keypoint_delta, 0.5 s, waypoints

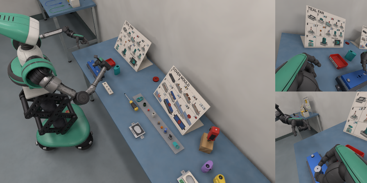R -362 1133 1230, -74 65 18, 22 -1 97, 7, tips 15 31 124, 16 62 126, 7 45 62, -10 42 56, -22 41 51. L -492 1114 1461, 36 58 -73, -90 0 -44, 51, tips 16 -1 125, 15 -92 126, 6 -43 74, -10 -40 66, -21 -39 59. Base. Camera 1237, 1 77 63, 100 -1 0

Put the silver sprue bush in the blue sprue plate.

R494516511501500505497500491t503514496i502486496m500500500r499501500l501499500 L500500500496500497504500501t500500500m500500500r500500500l500500500 B500500500
